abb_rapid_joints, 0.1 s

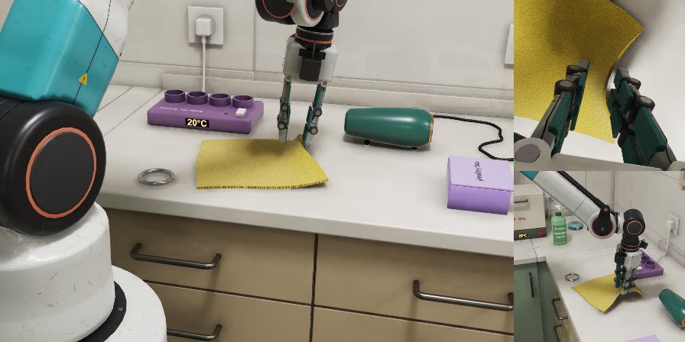R joints 18 36 130 7 94 -31, 634 -169 59, -3 14 -99, 22 -97 -14, 32. Torso joints 66. Camera -491 -355 470, 89 20 -40, 23 -97 1
MoveAbsJ [18.5,36.4,130.2,7.0,93.9,-30.8], vmax, fine, tool0;
g_MoveTo 31.9;
Set_torso [66.3];

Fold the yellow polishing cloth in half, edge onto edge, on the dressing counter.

MoveAbsJ [17.4,34.9,129.7,5.7,93.1,-29.8], vmax, fine, tool0;
g_MoveTo 22.0;
